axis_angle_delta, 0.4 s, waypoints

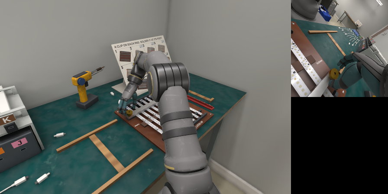R 461 -162 49, 1 0 -100, -15 99 0, 46, tips 13 10 104, 18 69 105, 4 69 105. Base. Camera 21 172 450, 61 -60 -52, -69 -72 2

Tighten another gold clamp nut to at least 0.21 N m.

position: 0.0 0.0 -0.4; rotation: 0.01 0.14 0.99 0.7; gripper: 4.7; thumb: 0.0 0.0 0.0; index: 0.0 0.0 0.0; middle: 0.0 0.1 0.0
